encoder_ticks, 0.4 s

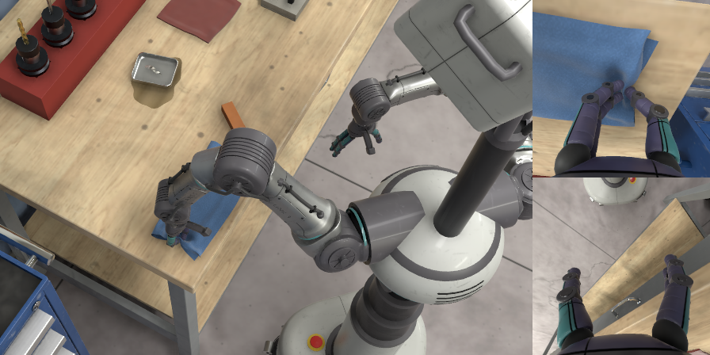R joints 92 9 91 104 -88 -91 5, 269 25 934, 1 -1 -100, 0 100 -1, 83, tips 0 -50 96, 8 49 97, -8 49 97. L joints 157 29 -53 117 12 -27 -113, 176 423 913, 3 -3 -100, -71 70 -4, 0, tips 0 10 98, 8 -3 98, -8 -2 98. Torso joints 313. Camera -440 510 2334, 43 -18 -88, -29 -96 5
3094,2148,3079,3226,1044,1012,2103,83,0,-50,96,8,49,97,-8,49,97,3829,2381,1445,3375,2179,1737,763,0,0,10,98,8,-3,98,-8,-2,98,313

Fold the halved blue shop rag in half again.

3094,2148,3079,3226,1045,1011,2103,83,0,-50,96,8,48,97,-8,49,97,3834,2322,1438,3382,2175,1696,786,0,0,-12,86,8,13,89,-8,12,89,313
